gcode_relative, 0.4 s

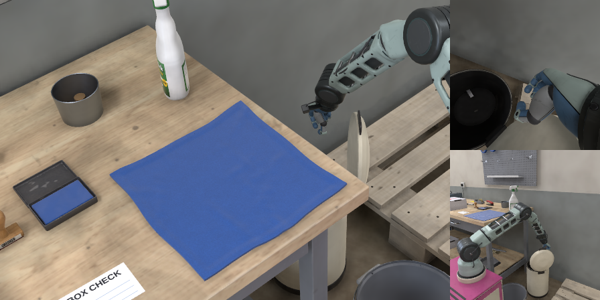R 1021 -220 518, -20 10 -98, 92 -33 -22, 12, tips 14 22 91, 14 57 91, 5 37 62, -8 34 56, -18 33 50. Camera -64 780 1852, 62 -39 -68, -61 -79 -10

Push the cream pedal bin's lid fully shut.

G91 G1 X-13.5 Y-65.9 Z56.2 A-0.4 B-0.6 C-1.3 S12.7
